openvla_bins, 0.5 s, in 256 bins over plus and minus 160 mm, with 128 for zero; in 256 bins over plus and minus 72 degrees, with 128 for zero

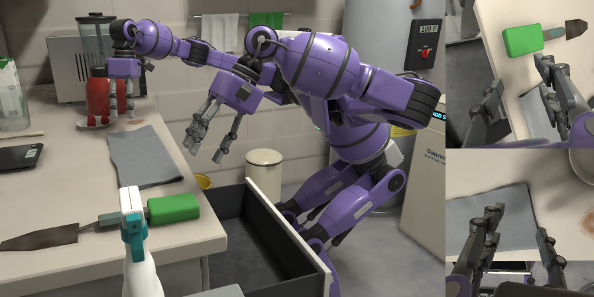R -313 -123 1172, -2 98 21, 10 -20 97, 60. L -36 -1 781, -47 88 11, -82 -39 -43, 56. Camera 1327, -2 -93 -38

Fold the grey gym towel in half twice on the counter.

134 128 136 131 90 110 119 224 131 96 125 131 121 112
